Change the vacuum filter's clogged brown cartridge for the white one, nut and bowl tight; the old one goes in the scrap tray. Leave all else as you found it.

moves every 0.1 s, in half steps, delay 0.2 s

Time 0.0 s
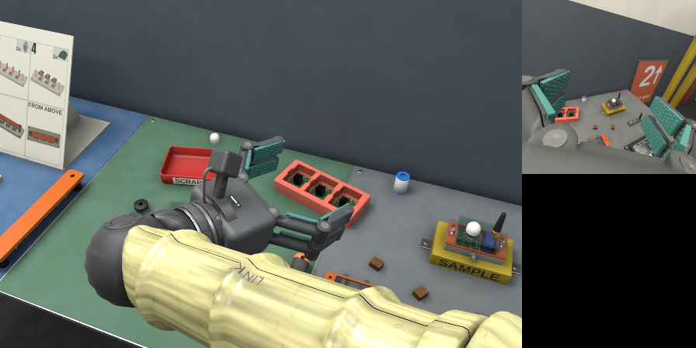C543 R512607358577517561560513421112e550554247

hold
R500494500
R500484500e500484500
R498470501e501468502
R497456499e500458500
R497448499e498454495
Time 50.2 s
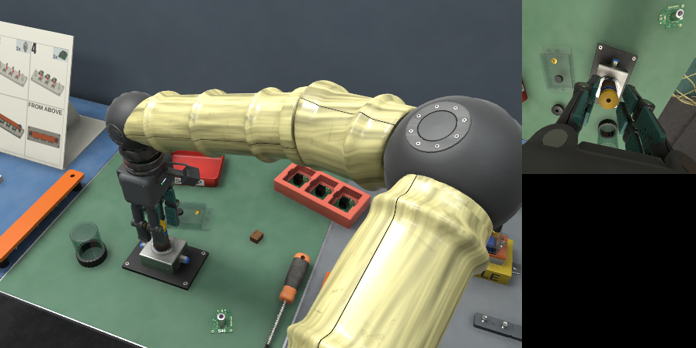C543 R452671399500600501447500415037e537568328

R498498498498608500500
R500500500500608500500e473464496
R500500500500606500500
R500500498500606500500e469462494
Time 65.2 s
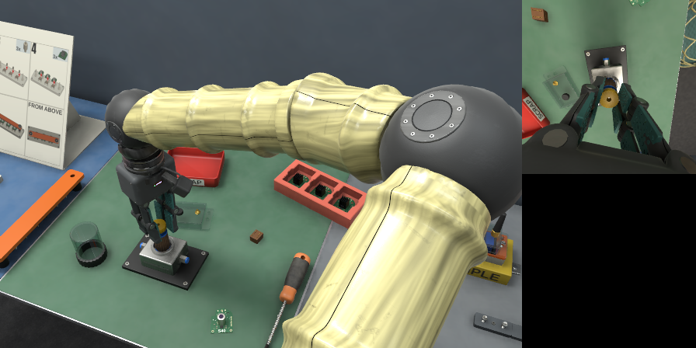C543 R452670400499600500445500416024e539571328

R500494498502398500500e516528502
R499494496502398500500
R499494496502396500500e514524500
R499494496502396500500e514526500
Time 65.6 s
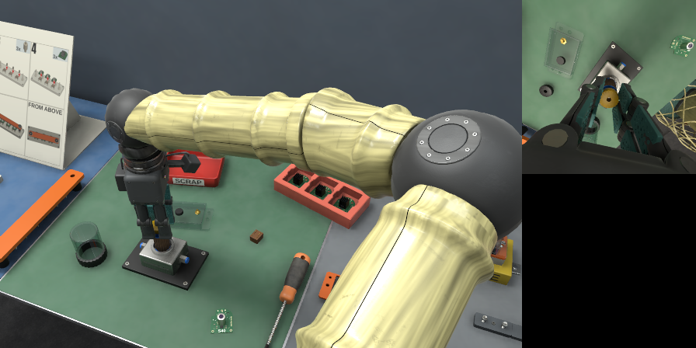C543 R452670400499600500519500402024e542577328

R499492496502396500500e514526500
R499492496502398500500e512522500
R499492496502398500500e512520498
R499492496500398500500e512520498
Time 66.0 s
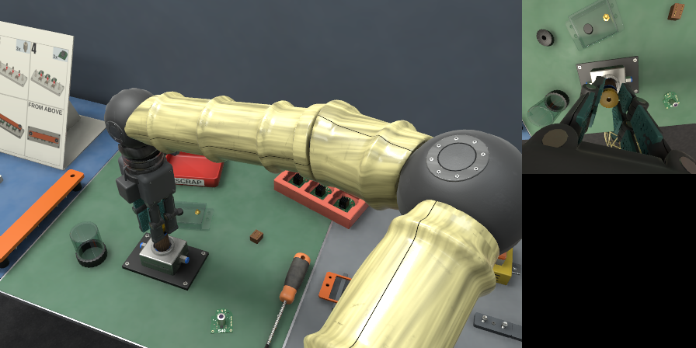C543 R452670400500600500583500445024e544583329

R499492496500396500500e508520501
R500498498500396500500e508520501
R500500498500424500500
R500500498500466500500
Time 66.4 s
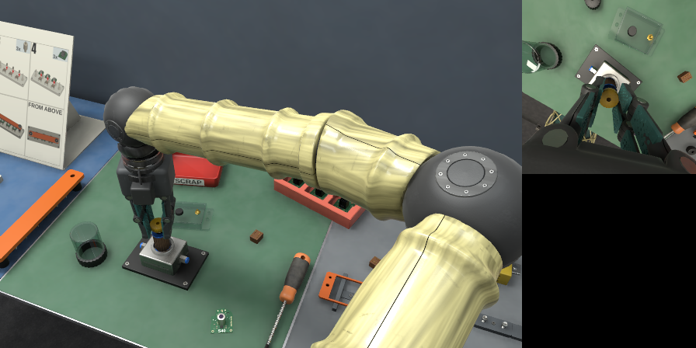C543 R452669400500600501598500519024e546587329

hold
hold
R500482498
R502464498
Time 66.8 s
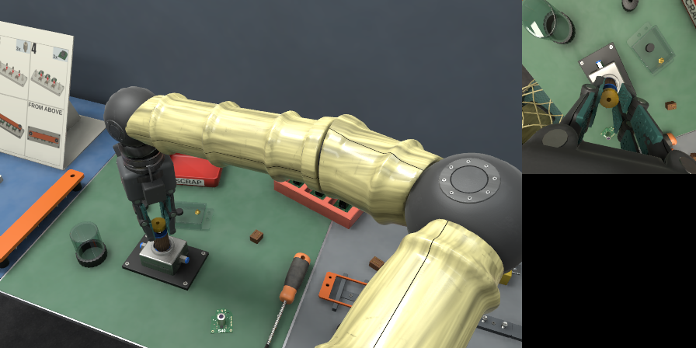C543 R452669400500600501590500543024e546588329

R507458495500504500500e506486489
R517466493498508500500
R539478490498514500500
R560488485500522500500
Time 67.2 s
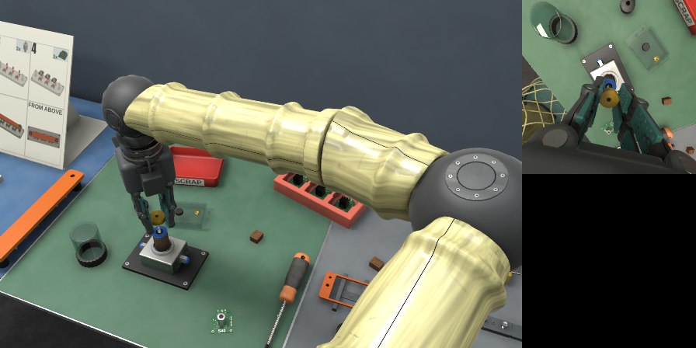C543 R453662399500600501591500541024e548585327

R580498478500530500500e555504449
R592504477500534500500e560510443
R586510477500532500500e555512446
R574516479498528498500e546514453
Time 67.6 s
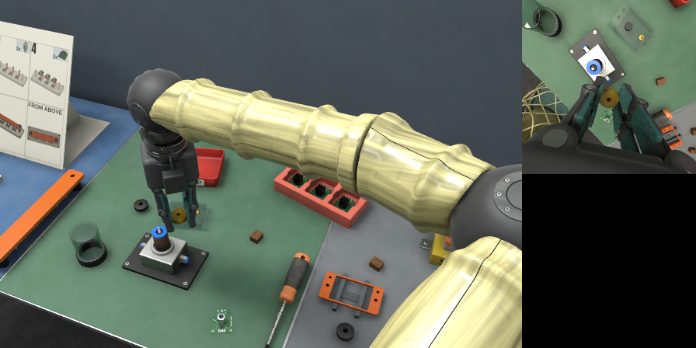C543 R467660395499600501597501523024e559585316

R554530484498524498500
R539548490500520498500
R523570495500518498500
R512586496500514500500e507534505
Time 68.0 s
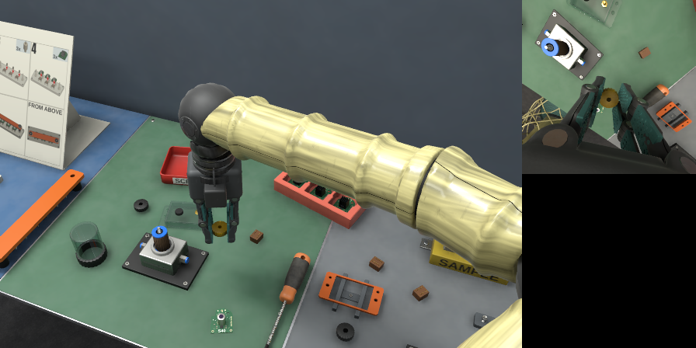C543 R482665391499600500600501503024e567588308

R504586499500512500500e504540512
R500574500500510500500e498534514
R498556500502506500500e497522510
R498538498502504500500e501516504
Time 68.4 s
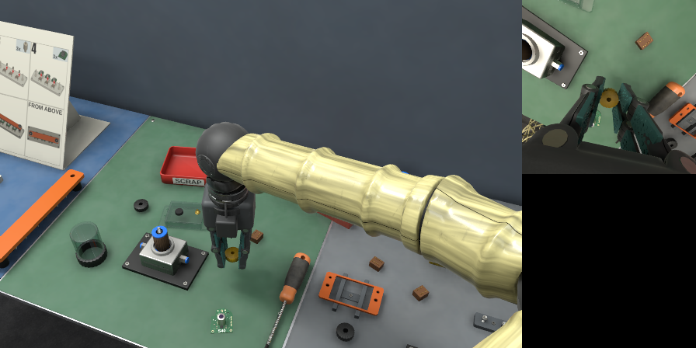C543 R485683391500600500600500492024e568596310

R500518498
hold
hold
hold
